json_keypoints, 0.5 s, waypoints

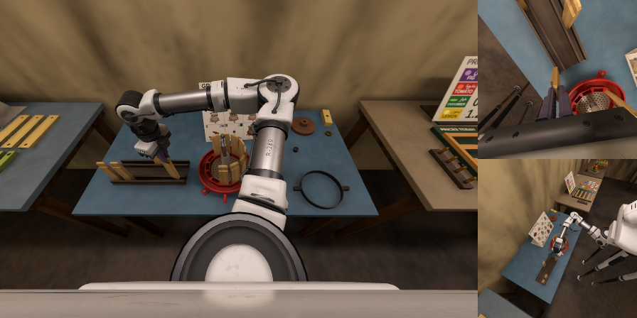R 602 272 971, 1 0 -100, 96 -29 1, 7. Base. Head 0 54. Camera 243 0 1467, 58 0 -81, 0 -100 0
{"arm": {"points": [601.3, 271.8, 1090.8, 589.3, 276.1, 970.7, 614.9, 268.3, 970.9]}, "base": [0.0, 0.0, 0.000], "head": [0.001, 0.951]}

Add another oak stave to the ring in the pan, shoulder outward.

{"arm": {"points": [588.3, 120.9, 1104.2, 579.5, 125.8, 984.2, 596.9, 115.9, 984.2]}, "base": [0.1, 0.1, 0.000]}
